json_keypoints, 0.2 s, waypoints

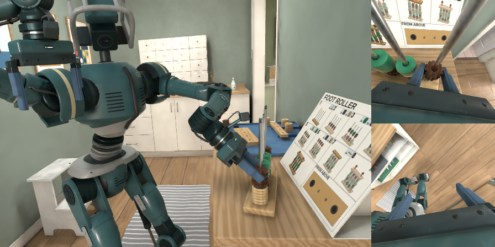R 259 -326 345, 0 0 -100, 0 -100 0, 110. L 599 5 104, 71 18 -68, 24 -97 0, 41. Base. Camera 807 -593 408, -57 78 -25, 81 58 -7
{"right": {"points": [259.1, -326.0, 465.5, 259.2, -261.0, 345.5, 259.2, -391.0, 345.4]}, "left": {"points": [513.6, -16.5, 185.6, 606.2, -24.7, 104.0, 591.5, 34.2, 103.9]}, "base": [0.0, 0.0, 0.000]}

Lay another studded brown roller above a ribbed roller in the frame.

{"left": {"points": [513.9, -15.7, 182.7, 605.3, -19.1, 101.0, 593.0, 30.1, 100.9]}, "base": [0.0, -0.1, 0.000]}
